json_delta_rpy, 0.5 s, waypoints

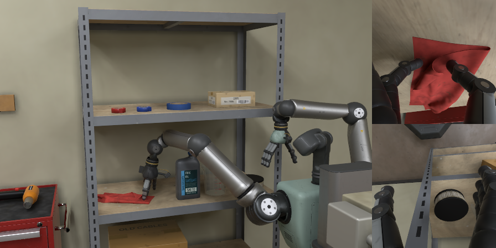R 303 35 189, 0 0 -100, 0 100 0, 126, tips 0 -75 145, 23 74 147, 0 74 147, -23 74 147. L 533 614 18, 4 21 -98, -93 36 4, 36, tips 0 29 145, 23 -100 131, 0 -25 146, -23 -101 131. Camera -1202 902 623, 95 -27 -15, -27 -96 -1

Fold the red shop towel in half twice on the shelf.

{"right": {"position": {"x": 0.0, "y": 0.8, "z": 0.1}, "rotation": {"roll": 0.0, "pitch": -0.1, "yaw": 0.0}}, "left": {"position": {"x": -8.2, "y": 2.7, "z": -3.9}, "rotation": {"roll": 0.0, "pitch": 0.1, "yaw": 1.1}, "grip": 0.65, "thumb": {"thumb_x": 0.0, "thumb_y": 16.0, "thumb_z": 0.0}, "index": {"index_x": 0.0, "index_y": -2.8, "index_z": -2.8}, "middle": {"middle_x": 0.0, "middle_y": -30.6, "middle_z": 0.3}, "ring": {"ring_x": 0.0, "ring_y": -2.0, "ring_z": -1.9}}}
